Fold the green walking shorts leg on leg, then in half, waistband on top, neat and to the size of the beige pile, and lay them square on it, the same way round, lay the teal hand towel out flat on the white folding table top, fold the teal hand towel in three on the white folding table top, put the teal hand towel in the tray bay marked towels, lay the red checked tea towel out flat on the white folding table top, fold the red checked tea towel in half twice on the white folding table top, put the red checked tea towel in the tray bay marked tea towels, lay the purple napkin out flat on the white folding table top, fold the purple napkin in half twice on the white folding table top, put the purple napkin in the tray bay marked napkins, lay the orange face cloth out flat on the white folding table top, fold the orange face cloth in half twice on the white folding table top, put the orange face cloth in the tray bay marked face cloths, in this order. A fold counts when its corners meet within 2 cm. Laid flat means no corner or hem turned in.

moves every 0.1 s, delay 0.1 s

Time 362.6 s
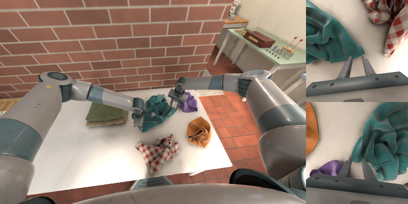C551 R540687383495600503413494550039e602578334 L477686341500600506492506400038e405575326 E493551

R505502491501508501500 L507502485502479500500
R504502493501509501500 L505503488502479500500
R502504495501508501500 L504504491501479500500
R501508497501506501500 L502508494501484500500
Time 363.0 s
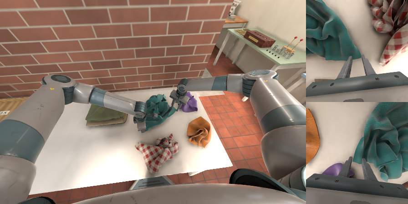C551 R542687381494600505418492557039e605577333 L479686337499600508514508401038e406578326 E493551

R500512498500504501500 L500511496
R499514499 L499513498
R498513499 L500513498500498500500
L500509499
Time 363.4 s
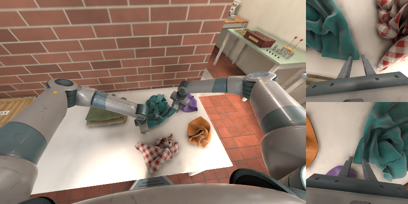C551 R542690381493600506422491561039e605579332 L480689335497600508528509404038e407582325 E493551

hold
hold
hold
R499503499500500500494 L499501500500500500495
